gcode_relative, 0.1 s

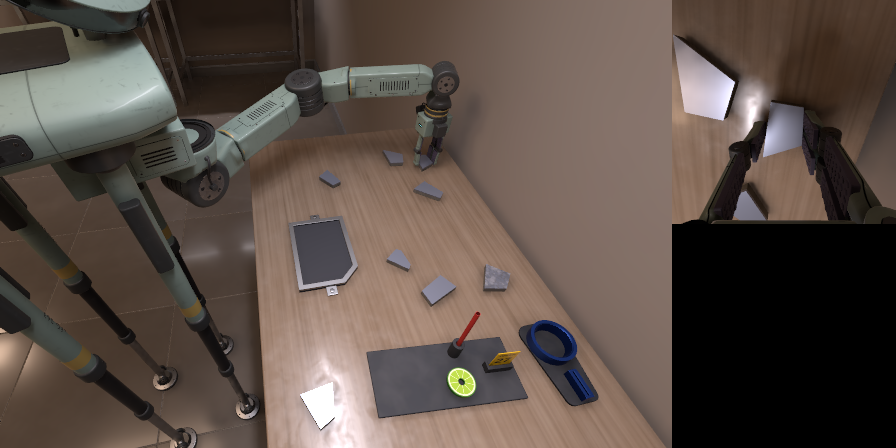R 872 -86 24, 0 0 -100, 98 -22 0, 41. Base. Camera 158 -678 650, 38 57 -72, 85 -53 2

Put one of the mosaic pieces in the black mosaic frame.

G91 G1 X0.0 Y0.1 Z1.3 A0.0 B0.0 C0.0 S38.6
